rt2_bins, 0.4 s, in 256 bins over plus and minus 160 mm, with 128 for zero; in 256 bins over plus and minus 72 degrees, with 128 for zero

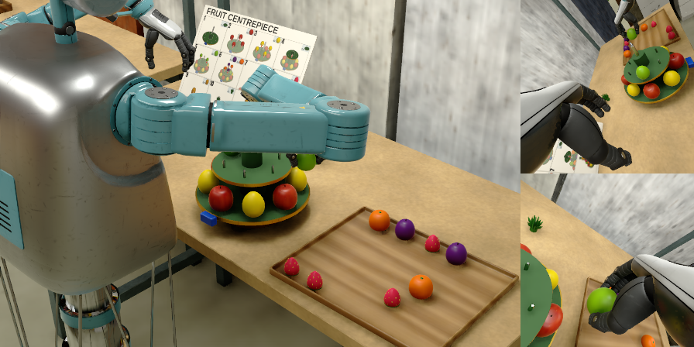R 457 -206 1048, 0 0 -100, 92 -39 0, 37, tips 15 19 124, 22 72 125, 4 71 125. L 459 237 1142, 0 0 -100, -53 85 0, 70, tips 15 -4 125, 21 -89 125, 4 -90 126. Base. Camera -697 -1176 1897, 62 60 -51, 69 -73 -2

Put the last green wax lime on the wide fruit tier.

0 119 181 126 128 128 135 195 128 128 128 128 128 128 128 128 128 128 128 128 128 128 128 68 128 128 128 128 128 128 128 128 128 128 128 128
